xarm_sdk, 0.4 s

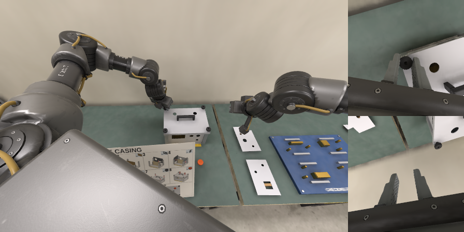R 606 -9 288, 60 29 -74, -42 91 0, 30. L 546 339 161, 35 2 -94, 3 -100 -1, 23. Base. Camera 115 37 733, 54 31 -78, 49 -87 0
right.set_servo_cartesian([606.2, -9.4, 287.9, 179.8, 41.9, -155.0])
right.set_gripper_position(230)
left.set_servo_cartesian([545.6, 339.3, 160.9, -179.7, -20.3, 1.6])
left.set_gripper_position(177)
base.move(0.0, 0.0, 0.0)

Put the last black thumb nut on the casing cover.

right.set_servo_cartesian([606.8, -9.2, 287.1, 179.8, 41.9, -155.0])
left.set_servo_cartesian([545.6, 338.9, 158.7, -180.1, -19.8, -9.8])
left.set_gripper_position(0)
base.move(0.1, 0.0, 0.0)
